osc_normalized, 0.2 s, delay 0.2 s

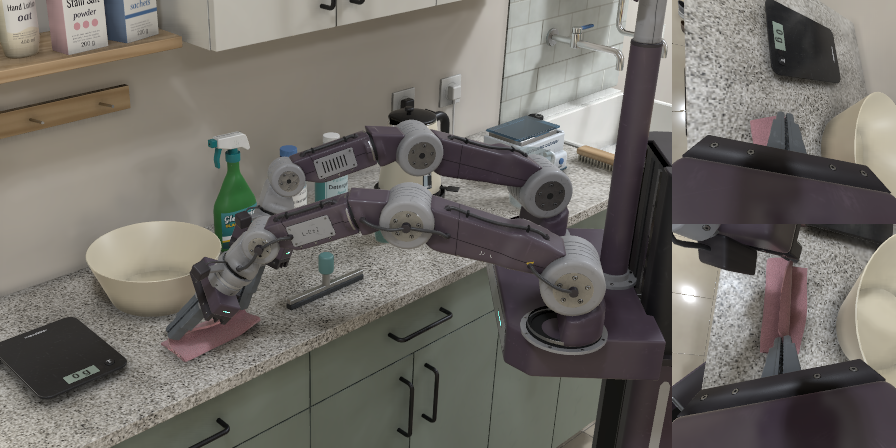R 644 19 928, 33 21 -92, 88 -42 22, 3. L 748 132 928, 65 -5 -76, 39 -83 39, 3. Camera 377 1566 1841, 5 -90 -43, -100 -6 0

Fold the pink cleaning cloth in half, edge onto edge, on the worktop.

[0.012, -0.012, -0.010, 0.003, -0.018, -0.003, 0.68, 0.006, -0.014, 0.001, -0.006, -0.003, 0.002, 0.68]
